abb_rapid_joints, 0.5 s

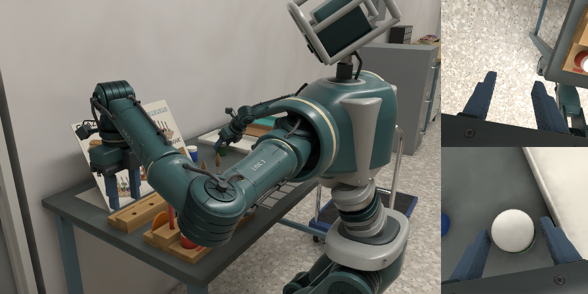R joints 77 50 -96 83 48 -47 -119, 640 -325 47, 64 -8 -76, -13 -99 0, 62. L joints 109 99 -85 114 97 -113 -164, 290 481 245, 0 0 -100, 1 -100 0, 44. Torso joints 367. Base. Camera -287 925 614, 56 -75 -35, -80 -60 -1
T_ROB_R: MoveAbsJ [77.4,50.0,-96.1,83.2,47.6,-47.4,-119.5], vmax, fine, tool0;
T_ROB_R: g_MoveTo 61.8;
T_ROB_L: MoveAbsJ [108.8,99.4,-84.7,114.1,97.4,-113.0,-163.6], vmax, fine, tool0;
T_ROB_L: g_MoveTo 44.0;
Set_torso [366.9];
Set_base [0.0,0.0,0.0];

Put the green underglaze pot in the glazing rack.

T_ROB_R: MoveAbsJ [77.4,50.0,-96.1,83.3,47.5,-47.5,-119.4], vmax, fine, tool0;
T_ROB_R: g_MoveTo 55.4;
Set_base [-0.1,0.0,0.0];
